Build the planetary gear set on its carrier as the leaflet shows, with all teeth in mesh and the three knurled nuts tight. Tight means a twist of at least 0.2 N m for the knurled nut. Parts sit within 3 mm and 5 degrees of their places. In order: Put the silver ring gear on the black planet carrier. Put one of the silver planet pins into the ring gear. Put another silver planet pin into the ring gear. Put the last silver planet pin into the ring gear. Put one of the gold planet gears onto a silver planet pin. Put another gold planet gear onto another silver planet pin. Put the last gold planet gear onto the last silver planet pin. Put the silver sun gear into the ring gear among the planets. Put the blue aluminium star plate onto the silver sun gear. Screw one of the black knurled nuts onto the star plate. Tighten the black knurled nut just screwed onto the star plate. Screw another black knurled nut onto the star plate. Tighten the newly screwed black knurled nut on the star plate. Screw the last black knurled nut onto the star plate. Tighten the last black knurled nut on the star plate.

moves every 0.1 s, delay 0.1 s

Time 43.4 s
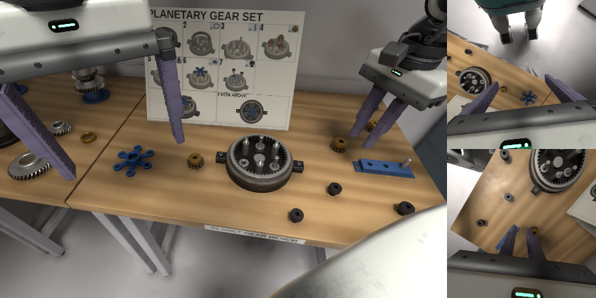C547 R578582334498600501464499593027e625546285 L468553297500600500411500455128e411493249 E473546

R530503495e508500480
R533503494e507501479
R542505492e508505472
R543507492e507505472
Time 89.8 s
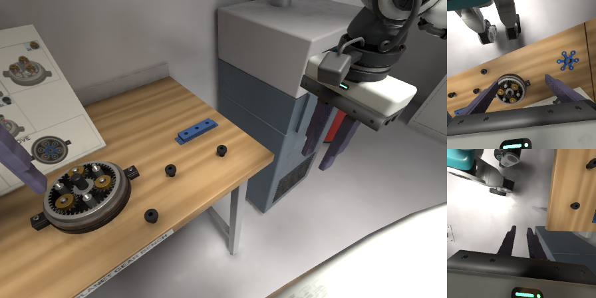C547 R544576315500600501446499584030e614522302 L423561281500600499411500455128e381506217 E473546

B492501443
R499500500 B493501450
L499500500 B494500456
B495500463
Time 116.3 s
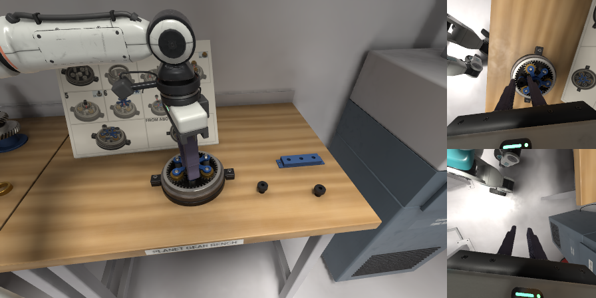C541 R595579252500600500528500596030e630524186 L482586331500600500448500585033e409520313 E522540

L500500500499447500500
L501500500500447500500
L500500500500446500500e500494498
L500499500500446500500
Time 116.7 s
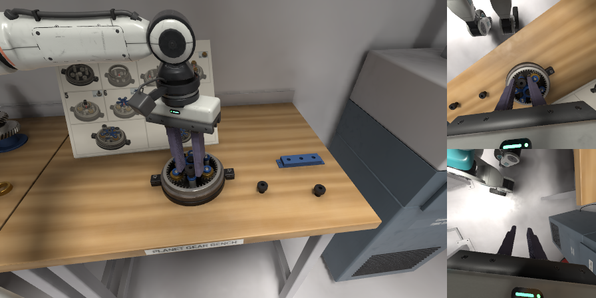C541 R595579252500600500528500596030e630524186 L482586331500600500402500520033e409519312 E522540

L500500500500446499500
L500500500500446499500e499494498
L499500500500446500500
L500500500500447500500
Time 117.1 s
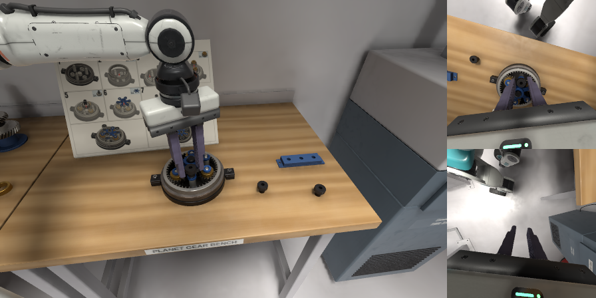C541 R595578252500600500528499596030e630524186 L482586331500600500419500442033e409516311 E522540

L501500500500447500500e501494498
L500500500500450500467
L500500500500469500500
L500500500500493500500
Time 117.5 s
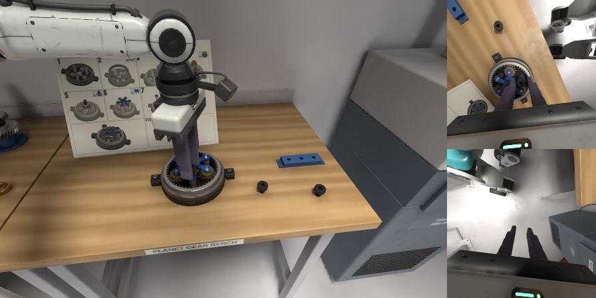C541 R594579252500600500528500596030e630524186 L482586331500600500485500401033e410513311 E522540

L500500500500521500500
L500500499500544500500e499503501
L500500499500553500500
L500500499500554500500
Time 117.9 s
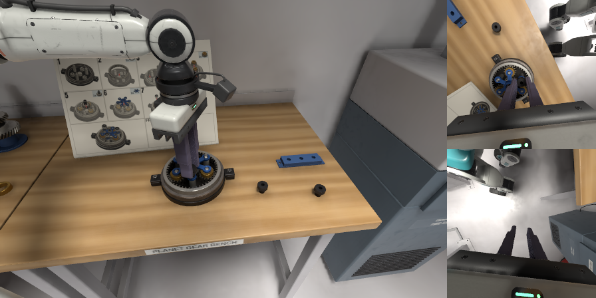C541 R595579252500600500528500596030e630524186 L482586332500600500462500408025e410514311 E522540

L500500499500554500500e499505501
L500500499500555500500
L500500498500555500500
L500500498500554500500e500504501
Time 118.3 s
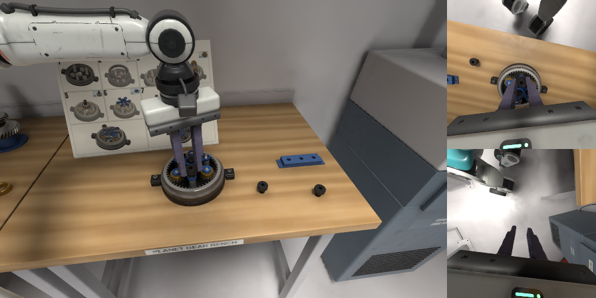C541 R595579252500600500528500596030e630524186 L482586332500600500406500465025e409517312 E522540

L499500498500554501500
L499500498500555501500
L499500498499555501500e499504501
L499500498499554501500
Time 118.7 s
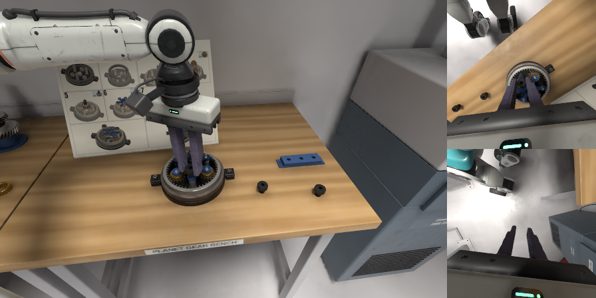C541 R595579252500600500528500596030e630524186 L482586332500600500411500545025e409519312 E522540

L499500498500554501500
L499500499500555501500e500503501
L499500499500555501500
L499500499500554501500
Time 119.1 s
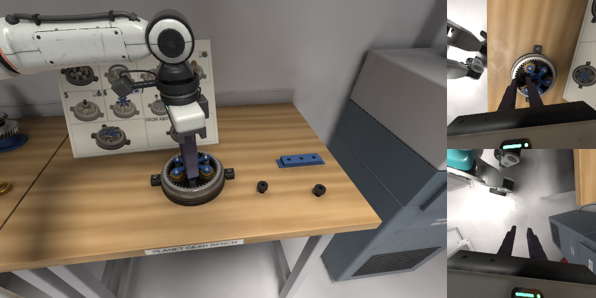C541 R595579252500600500528500596030e630524186 L482586332500600500472500596025e409521313 E522540

L499500499500554501500e500503501
L499500499500555501500
L499500499500555501500
L499500499500554500500e499503500
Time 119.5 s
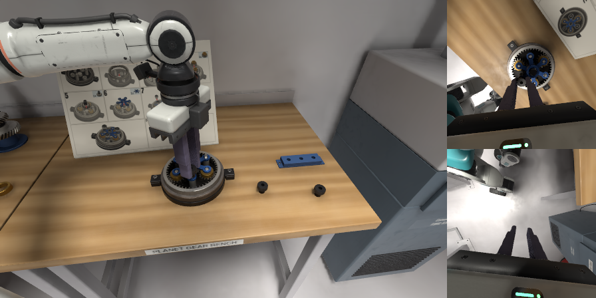C541 R595579252500600500528500596030e630524186 L482586332500600500551500586025e409523313 E522540

L499500499500554500500
L499500499500555500500
L499500499500555500500e499503500
L499500499500554500500
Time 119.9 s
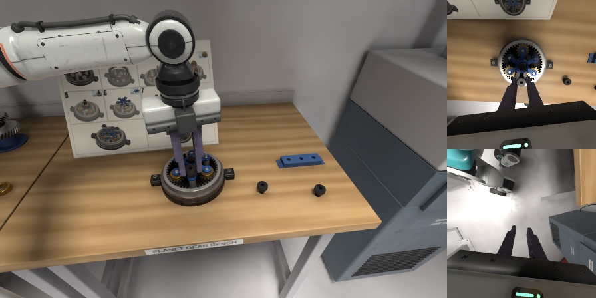C541 R594579252500600500528500596030e630524186 L482586332500600500595500531025e409525313 E522540

L500500499500554500500
L500500499500555500500e499502500
L500500499500555500500
L500500499500551500500
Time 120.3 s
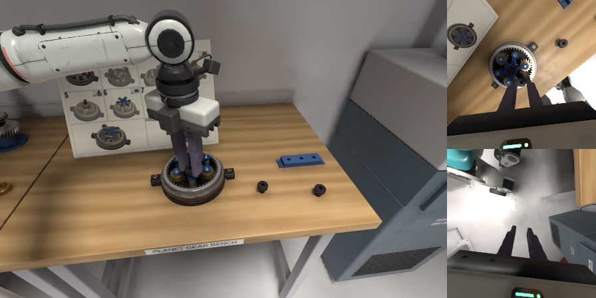C541 R595578252500600500528500596030e630524186 L482586332500600500582500442025e409526314 E522540

L500500499500532500500
hold
hold
hold
